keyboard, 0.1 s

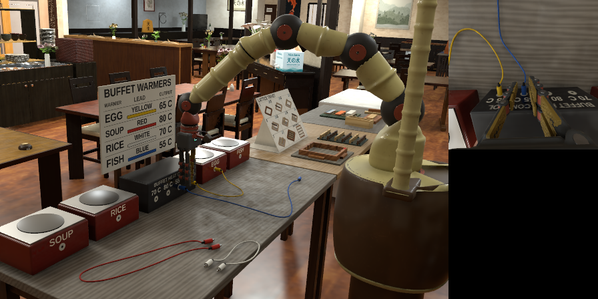R -109 589 1609, -1 100 0, -49 0 -87, 27. Base. Camera 674, 1 28 96, 100 -4 0

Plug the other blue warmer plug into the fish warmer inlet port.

> d12 r6 s2 e2
